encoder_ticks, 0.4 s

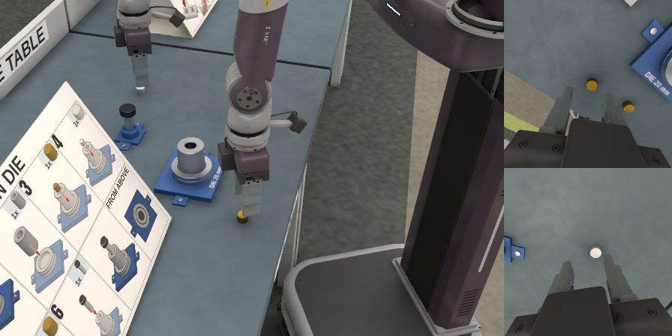R joints 15 77 15 57 1 31 -16, 528 -313 51, 0 1 -100, 0 -100 -1, 46. L joints -9 49 48 75 -3 8 12, 400 134 57, -1 1 -100, 0 -100 -1, 46. Torso joints 830. Base. Camera 607 899 781, -21 -74 -64, -97 25 3
2220,2922,2218,2697,2062,2404,1864,46,1942,2600,2598,2905,2018,2142,2185,46,830,0,0,2048

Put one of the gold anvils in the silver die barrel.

2232,2964,2205,2659,2054,2410,1858,46,1932,2636,2593,2877,2042,2134,2170,46,830,0,0,2048
